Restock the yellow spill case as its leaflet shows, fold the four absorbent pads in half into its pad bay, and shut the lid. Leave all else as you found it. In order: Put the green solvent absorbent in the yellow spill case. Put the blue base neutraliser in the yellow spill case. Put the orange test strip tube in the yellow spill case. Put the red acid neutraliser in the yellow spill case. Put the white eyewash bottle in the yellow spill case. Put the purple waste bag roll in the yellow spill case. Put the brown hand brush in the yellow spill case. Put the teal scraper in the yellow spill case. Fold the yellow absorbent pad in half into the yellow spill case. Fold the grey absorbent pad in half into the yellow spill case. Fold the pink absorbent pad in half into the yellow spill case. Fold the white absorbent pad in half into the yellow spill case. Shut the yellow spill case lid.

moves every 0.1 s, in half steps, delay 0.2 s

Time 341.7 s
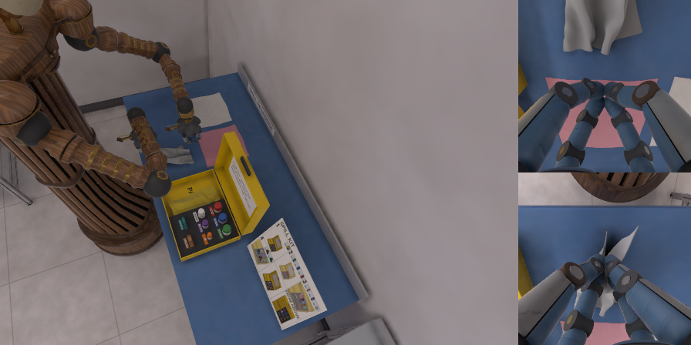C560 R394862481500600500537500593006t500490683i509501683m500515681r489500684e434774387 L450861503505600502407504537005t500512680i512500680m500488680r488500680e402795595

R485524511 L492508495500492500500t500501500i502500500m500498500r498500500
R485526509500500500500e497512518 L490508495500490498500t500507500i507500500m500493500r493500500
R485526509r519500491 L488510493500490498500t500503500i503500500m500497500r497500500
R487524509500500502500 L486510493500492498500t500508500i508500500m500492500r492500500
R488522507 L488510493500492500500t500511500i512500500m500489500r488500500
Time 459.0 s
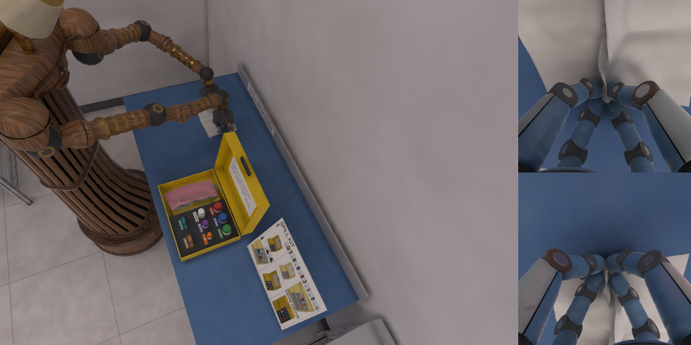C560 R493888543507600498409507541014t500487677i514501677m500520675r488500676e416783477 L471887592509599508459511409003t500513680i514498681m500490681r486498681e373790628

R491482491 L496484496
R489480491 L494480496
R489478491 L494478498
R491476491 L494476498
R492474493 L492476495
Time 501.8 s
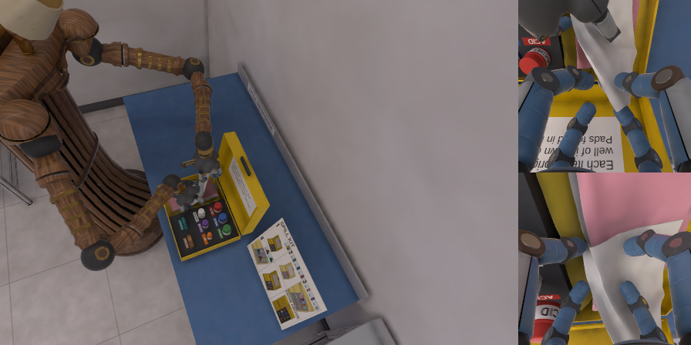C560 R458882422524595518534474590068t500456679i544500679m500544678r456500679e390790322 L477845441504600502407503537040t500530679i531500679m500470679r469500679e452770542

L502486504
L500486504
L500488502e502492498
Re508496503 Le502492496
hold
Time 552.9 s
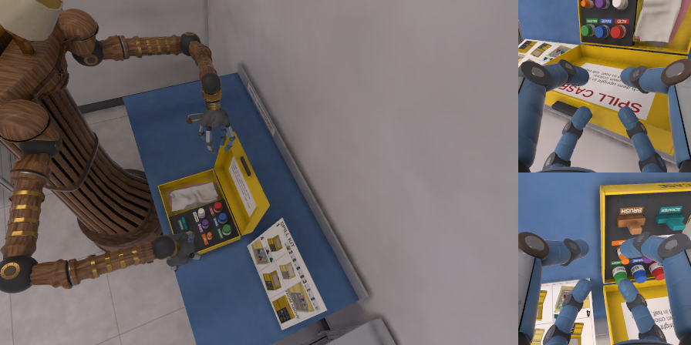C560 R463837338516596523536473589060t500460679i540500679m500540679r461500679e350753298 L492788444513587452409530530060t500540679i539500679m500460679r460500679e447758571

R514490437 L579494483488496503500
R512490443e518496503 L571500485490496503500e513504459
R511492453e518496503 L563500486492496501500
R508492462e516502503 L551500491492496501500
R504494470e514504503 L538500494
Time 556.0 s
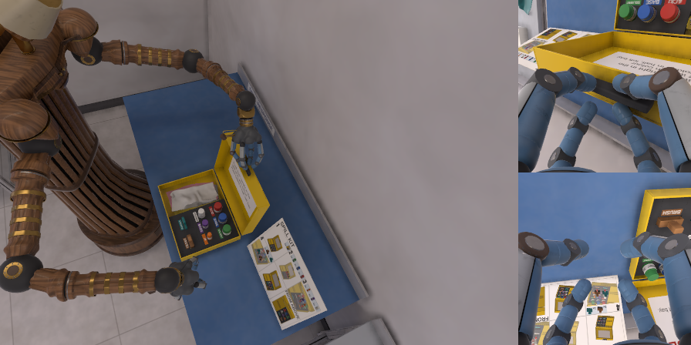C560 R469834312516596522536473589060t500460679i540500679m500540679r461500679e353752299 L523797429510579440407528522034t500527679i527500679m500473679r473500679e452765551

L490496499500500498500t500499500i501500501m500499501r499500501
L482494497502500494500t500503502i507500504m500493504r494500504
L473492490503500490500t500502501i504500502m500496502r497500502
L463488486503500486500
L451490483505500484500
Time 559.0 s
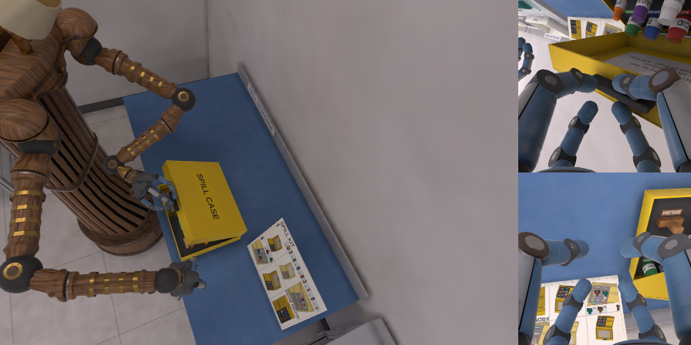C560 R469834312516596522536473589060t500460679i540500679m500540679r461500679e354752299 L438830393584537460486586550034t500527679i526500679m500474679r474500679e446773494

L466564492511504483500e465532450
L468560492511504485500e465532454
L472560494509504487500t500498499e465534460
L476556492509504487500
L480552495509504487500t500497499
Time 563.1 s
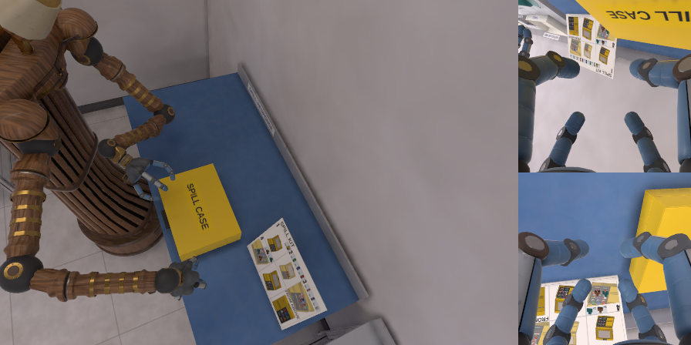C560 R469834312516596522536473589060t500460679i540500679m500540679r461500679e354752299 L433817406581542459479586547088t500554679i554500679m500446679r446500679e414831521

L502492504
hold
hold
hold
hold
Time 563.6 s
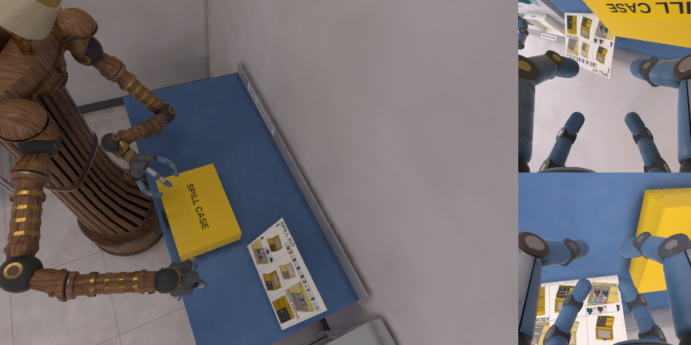C560 R469834312516596522536473589060t500460679i540500679m500540679r461500679e354752299 L436813407580545459475586545089t500554679i554500679m500446679r446500679e414831521

hold
hold
hold
hold
hold
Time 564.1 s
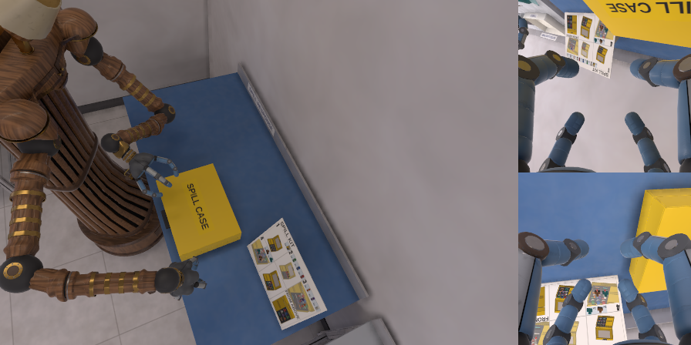C560 R469834312516596522536473589060t500460679i540500679m500540679r461500679e354752299 L436813407580545459475586545089t500554679i554500679m500446679r446500679e414831521

done
